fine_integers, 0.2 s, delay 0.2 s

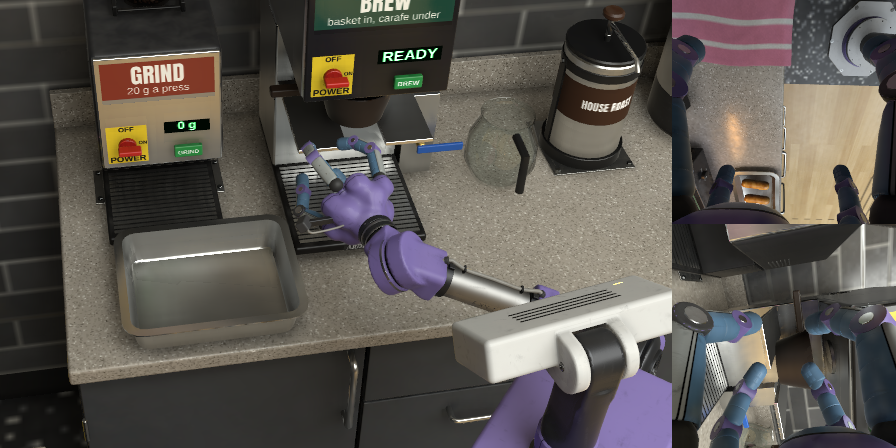R 622 -514 283, 84 -54 -2, -42 -69 59, 69, tips 0 -45 178, 43 0 178, 0 43 178, -43 0 178. L 444 406 253, 0 0 -100, 0 -100 0, 195, tips 0 110 179, 110 0 179, 0 -110 179, -110 0 179. Camera -92 760 1498, 35 -65 -68, -85 -52 6
62223,-51409,28295,18153,543,14668,6865,0,-4504,17808,4297,-1,17781,0,4321,17779,-4338,-1,17774,44386,40554,25283,-31402,3,4,19540,0,10977,17882,10987,1,17877,0,-10987,17877,-10985,0,17877

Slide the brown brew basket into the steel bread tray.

63786,-51285,28449,17928,76,13930,6065,0,-4159,17885,4129,-1,17912,0,4143,17909,-4146,0,17903,44403,40554,25278,-31418,5,-7,19540,0,10979,17881,10987,1,17877,0,-10987,17877,-10987,0,17877
